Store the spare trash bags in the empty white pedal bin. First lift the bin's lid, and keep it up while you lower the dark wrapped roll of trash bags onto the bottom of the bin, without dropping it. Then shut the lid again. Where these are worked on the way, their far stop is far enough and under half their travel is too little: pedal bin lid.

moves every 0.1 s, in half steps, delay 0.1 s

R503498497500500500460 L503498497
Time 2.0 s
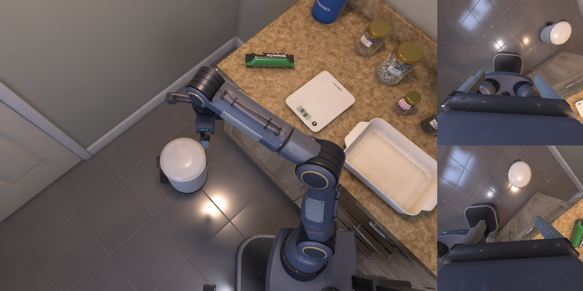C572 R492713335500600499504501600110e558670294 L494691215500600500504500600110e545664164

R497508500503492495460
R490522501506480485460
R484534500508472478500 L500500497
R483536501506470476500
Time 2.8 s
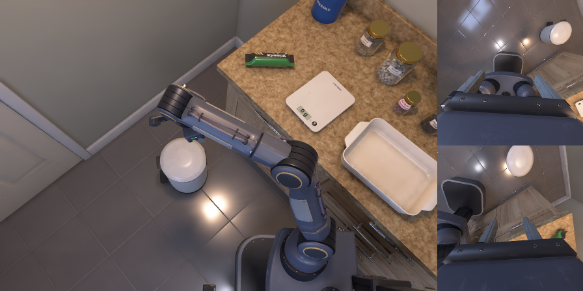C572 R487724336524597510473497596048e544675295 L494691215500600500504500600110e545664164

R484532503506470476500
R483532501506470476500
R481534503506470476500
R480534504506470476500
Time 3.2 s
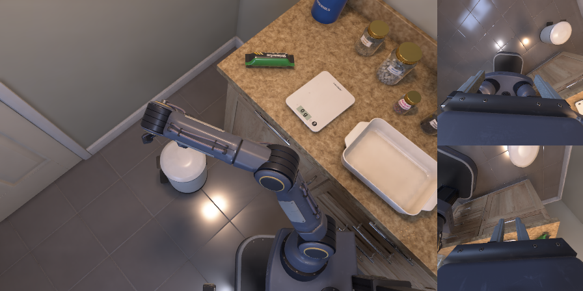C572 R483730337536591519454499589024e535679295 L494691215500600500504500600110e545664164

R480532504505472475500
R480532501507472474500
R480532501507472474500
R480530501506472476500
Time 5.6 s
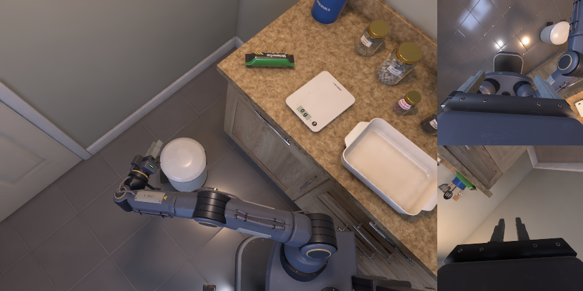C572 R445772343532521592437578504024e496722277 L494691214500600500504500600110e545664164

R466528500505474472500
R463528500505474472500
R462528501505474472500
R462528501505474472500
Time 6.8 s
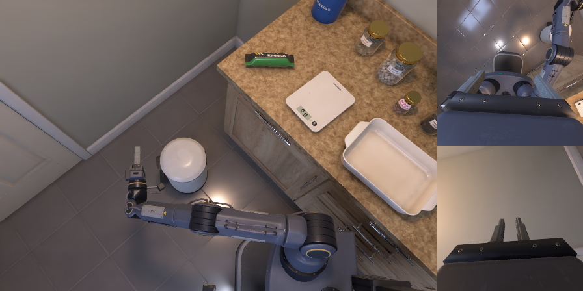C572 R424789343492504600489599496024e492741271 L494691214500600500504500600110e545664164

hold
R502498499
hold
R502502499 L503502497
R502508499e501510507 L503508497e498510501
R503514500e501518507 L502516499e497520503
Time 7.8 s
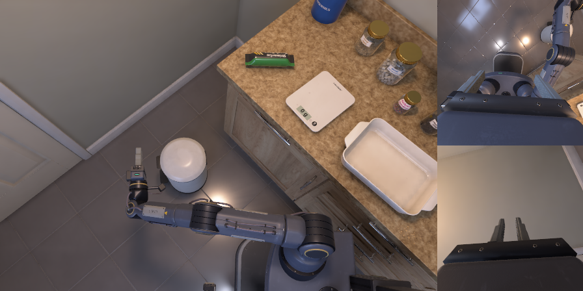C572 R424794343492504600489599495024e492746272 L494696215500600500504500600110e545669164

R502546499e500550500 L502548499e499542498
R503548500e500552500 L502550499e500540497
R503544500e500548500 L503546497e500540497
R502538499e500544500 L503540497e500542500
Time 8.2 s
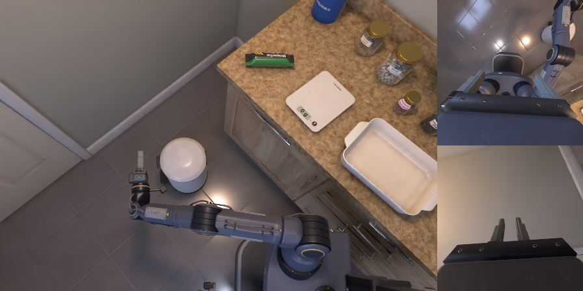C572 R424804343492504600489599495024e492756272 L494706215500600500504500600110e546678164

R502538499e500544500 L503540497e498542501
R502540499e500546500 L502542499e498544501
R502542499e500546500 L502542499e498544501
R502538499e500542500 L502538499e497544503
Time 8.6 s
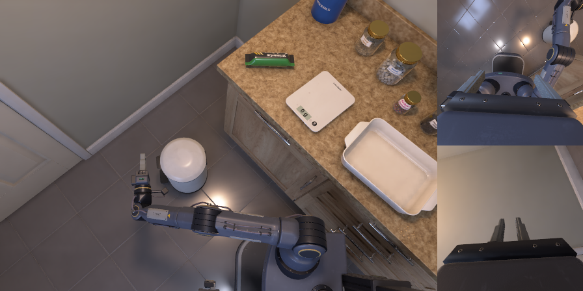C572 R424813343492504600489599495024e492765272 L494715214500600500504500600110e546686163

R502538499e500542500 L504538499e498542501
R502536499e500542500 L504540499e498542501
R502540499e500544500 L502542499e498542501
R502538499e500542500 L502540499e498542501
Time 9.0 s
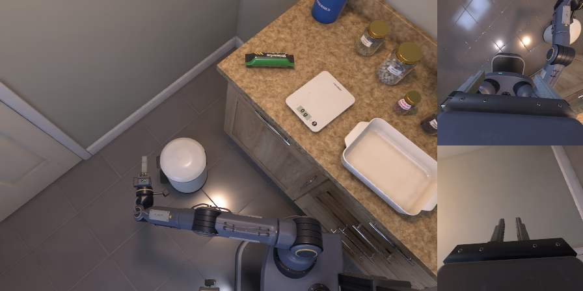C572 R424822343492504600489599495024e492774272 L495724214500600500505500600110e546696163

R502540499e500544500 L502540499e497544503
R503542500e500546500 L502542499e498544501
R503540500e500544500 L502542499e497542500
R502540499e500544500 L503540497e499542498
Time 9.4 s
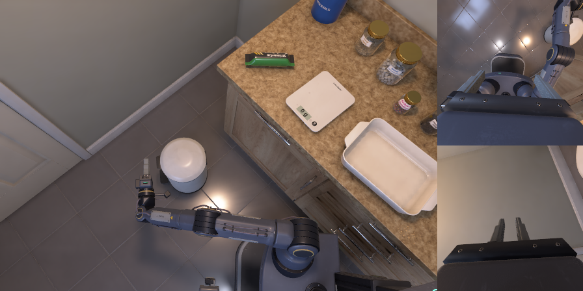C572 R424831343492504600489599495024e492783272 L494733214500600500504500600110e546704164

R502536499e500542500 L503538497e498542501
R502538499e500544500 L502540499e498544501
R502538499e500542500 L502538499e497542503
R502538499e500544500 L502540499e498542501
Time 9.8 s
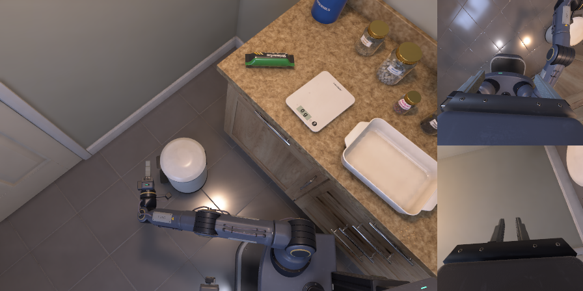C572 R424839343492504600489599495024e492792272 L494742214500600500505500600110e546713163

R502538499e500542500 L502540499e498542501
R500536500e500542500 L502538499e498542501
R500538500e500542500 L502538499e498542501
R502540499e500544500 L502542499e500540500
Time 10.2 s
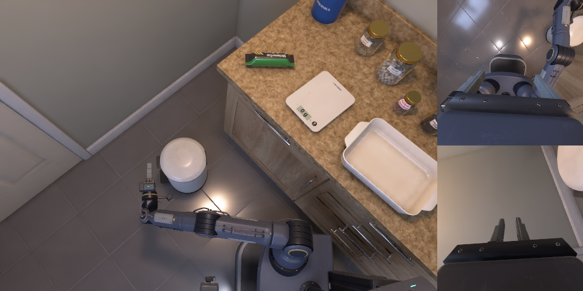C572 R424847342492504600489599495024e492800272 L494749214500600500504500600110e546722164

R503540500e500542500 L504542499e500540500
R503538500e500542500 L504538499e498542501
R502538499e500542500 L502538499e498544501
R500538497e500542500 L502538499e497544503
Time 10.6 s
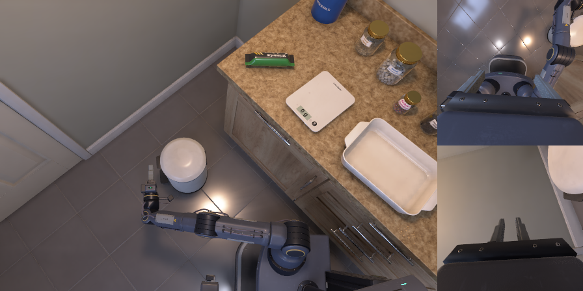C572 R424857343492504600489599495024e492809272 L495759214500600500505500600110e546730163

R502540499e500546500 L502542499e498542501
R500538500e500542500 L502540499e498542501
R500540500e500544500 L502542499e498542501
R502538499e500542500 L502540499e498544501
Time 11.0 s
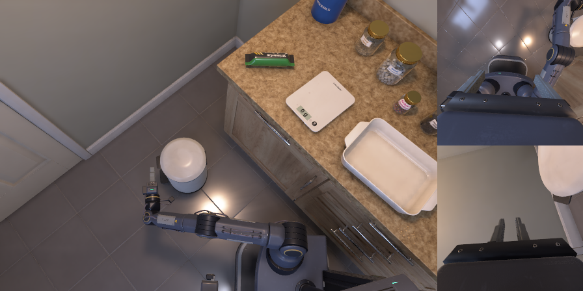C572 R424866342492504600489599495024e492818272 L494768214500600500504500600110e546739164

R503538500e500542500 L502540499e498542501
R502538499e500542500 L502538499e498542501
R502540499e500544500 L502540499e498542501
R502538499e500542500 L502540499e498542501
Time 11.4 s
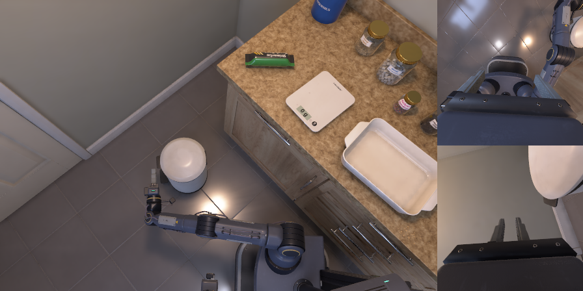C572 R424874343492504600489599495024e492827272 L494777214500600500504500600110e546748164

R500540500e500544500 L502542499e499542498
R500538500e500544500 L503540500e497542500
R503534500e500538500 L502534499e497542503
R502526499e500530500 L502528499e497542505
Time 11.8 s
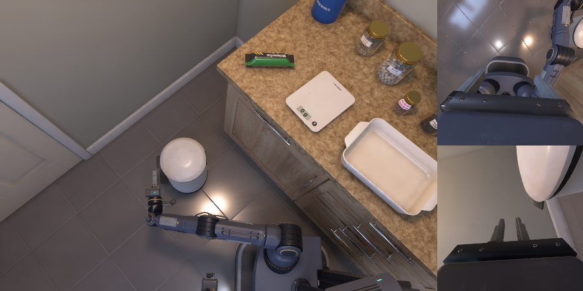C572 R424883343492504600489599495024e492836272 L494786214500600500505500600110e546757164

R500520500e500524500 L502522499e497534505
R500514500e500518500 L502516499e498524504
R502506499 L502508499e498510501
R502502499
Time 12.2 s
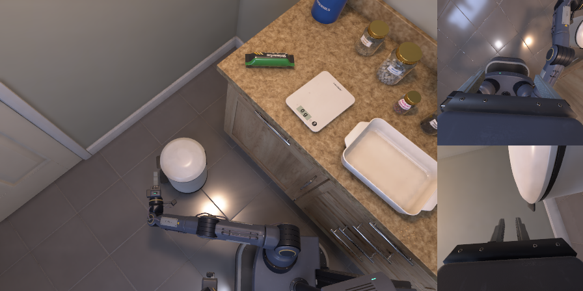C572 R424888343492504600489599495024e492841272 L494791214500600500504500600110e545764165

hold
hold
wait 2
R502508499e500510500 L502508499e500510500
R502524499e500526500 L502524499e500526500
